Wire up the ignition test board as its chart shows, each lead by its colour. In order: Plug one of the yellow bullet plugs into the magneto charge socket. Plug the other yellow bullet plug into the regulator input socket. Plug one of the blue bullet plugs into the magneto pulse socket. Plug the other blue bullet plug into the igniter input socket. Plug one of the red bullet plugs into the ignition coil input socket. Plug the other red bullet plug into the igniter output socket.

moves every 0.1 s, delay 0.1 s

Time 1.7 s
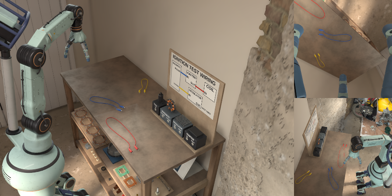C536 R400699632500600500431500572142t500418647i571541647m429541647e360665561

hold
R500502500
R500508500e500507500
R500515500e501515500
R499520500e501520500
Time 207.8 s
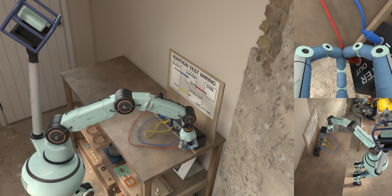C536 R558805552508599506582490556003t500491632i509503633m491501632e471717543

R503500503500500499500t500508495i489496492m510498493
R504499503501500498500m511498493
R504499503t500509495i488495491m511497492
R504500502501501499500
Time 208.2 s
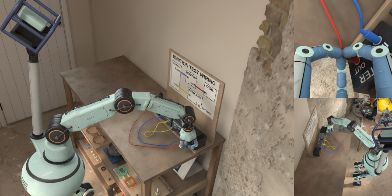C536 R559805553510599506582488556002t500491632i509503633m491501632e470716543

hold
Rm511498492
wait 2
R503500502
R502501501
R501501501
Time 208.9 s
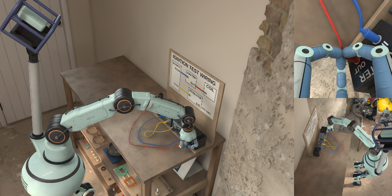C536 R559805553511599507582487556002t500491632i509503633m491501632e470716543

R500501500
R499501500t500506497i491497494m508499495
R499500499t500504498i494498496m505500497
R499500499
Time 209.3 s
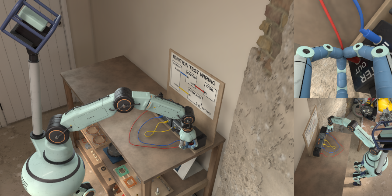C536 R559805552511599507582487556002t500492632i509504633m491502632e470715543

R498500499
hold
Ri493496496m506498496
Rt500504497i492496495m507498495
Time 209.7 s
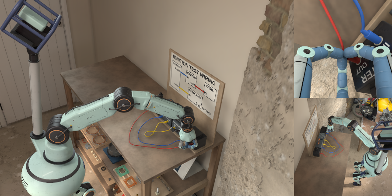C536 R558805552511599507582487555002t500493632i509505633m491503633e469714543

Rm508497495
Ri491495494
Rt500501498i495497496m505499496
R499500499t500495499i501500498m499502498
Rt500492500i505503499m495504499
R499500499t500492501i505503500m495505500
Ri505503500m495504501
Rm498502501
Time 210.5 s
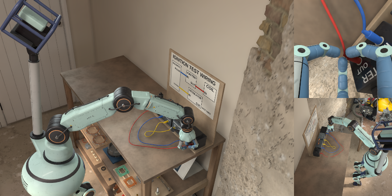C536 R558805552511599507582487555015t500485632i513508632m486508632e469714542

Ri501500500
hold
R499500499
R498500499
R498500499
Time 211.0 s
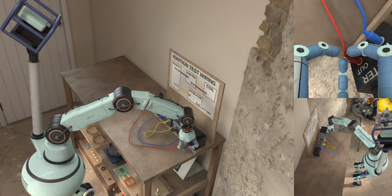C536 R558805552511599507582487555017t500484632i514508632m486508633e469713542

R498499499
R499495499
R497489499
R489477494499501501500
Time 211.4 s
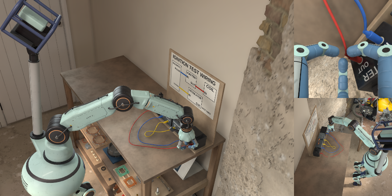C536 R557803551511599507582487555017t500484632i514508632m486508633e468711542

R480467489499502502500
R477470488499502502500
R479480491499503503500
R488490495
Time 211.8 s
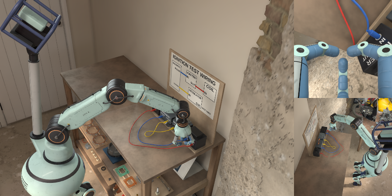C536 R549792547509599505584489553017t500484632i514508632m486508633e462701541

hold
R500500500
hold
Rt500494500i505503500m495503500
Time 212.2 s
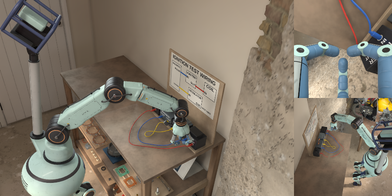C536 R547790546508600505585491552017t500484632i514508632m486508633e460698541

R498499499499500500500t500484501i515509503m485509502
R495498497499501500500t500481508i524514514m476514513
R490496494500502501500t500468513i530518513m470517513
R485494491500503501500t500464512i534520510m466519510
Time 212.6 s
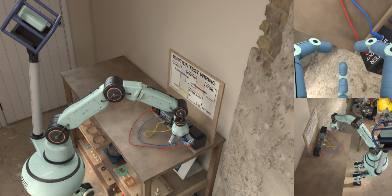C536 R545790545508600504585491551054t500467637i531518641m469518641e459697541

R479492488499504501500t500460507i534520503m465520503
R473490486499504502500m476514500
R469488484499505503500t500482499m487508499
R466487482499506503500i504502499
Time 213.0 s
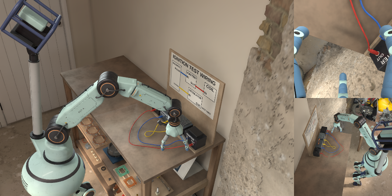C536 R535786540506600503588493546141t500424648i569540647m431540647e453690539

R465487482499506503500
R465487482499506503500
R469488484499505502500t500499500
R472489485499505502500
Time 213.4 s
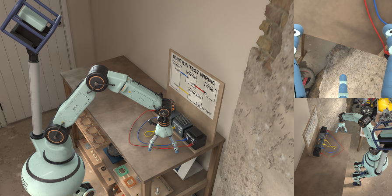C536 R520780532503600501592497538142t500418646i571541647m429541647e442680537

R476491488499504503500
R482494491499503502500
R489497494499502501500
R494497496500502501500
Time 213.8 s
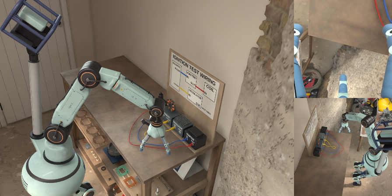C536 R510777527501600500594499533142t500418647i571541647m429541647e433674536

R497499497500501501500
R499500499
R500500500
hold
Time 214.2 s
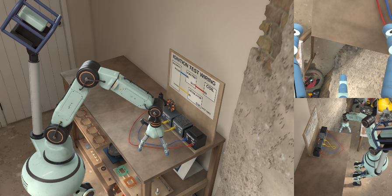C536 R510776526500600500595500532142t500418647i571541647m429541647e433674536

hold
hold
hold
hold
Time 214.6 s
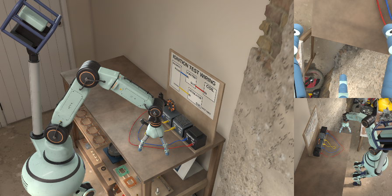C536 R510776526500600500595500532142t500418647i571541647m429541647e433674536

hold
hold
hold
hold
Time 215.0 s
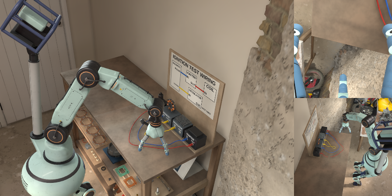C536 R510776526500600500595500532142t500418647i571541647m429541647e433674536

done
